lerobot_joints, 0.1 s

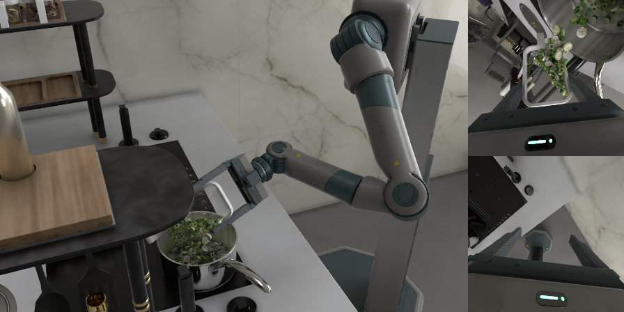R joints 111 12 -81 62 -77 111 -125, 675 -57 552, 0 0 -100, 0 -100 0, 128. L joints -45 37 27 135 -33 -75 -45, 307 704 231, 43 88 -18, -60 13 -79, 103. Torso joints 914. Camera -174 1532 999, 36 -76 -54, -91 -42 -2
{"right_j1.pos": 111.0, "right_j2.pos": 11.8, "right_j3.pos": -80.7, "right_j4.pos": 62.5, "right_j5.pos": -77.2, "right_j6.pos": 111.2, "right_j7.pos": -125.3, "right_grip.pos": 100, "left_j1.pos": -44.7, "left_j2.pos": 36.9, "left_j3.pos": 27.3, "left_j4.pos": 135.2, "left_j5.pos": -32.9, "left_j6.pos": -74.9, "left_j7.pos": -45.3, "left_grip.pos": 80, "t1.pos": 914.0}

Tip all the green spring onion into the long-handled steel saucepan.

{"right_j1.pos": 111.0, "right_j2.pos": 11.8, "right_j3.pos": -80.7, "right_j4.pos": 62.5, "right_j5.pos": -77.1, "right_j6.pos": 111.2, "right_j7.pos": -125.3, "right_grip.pos": 100, "left_j1.pos": -42.8, "left_j2.pos": 35.4, "left_j3.pos": 21.9, "left_j4.pos": 133.4, "left_j5.pos": -43.8, "left_j6.pos": -75.0, "left_j7.pos": -46.1, "left_grip.pos": 72, "t1.pos": 914.0}
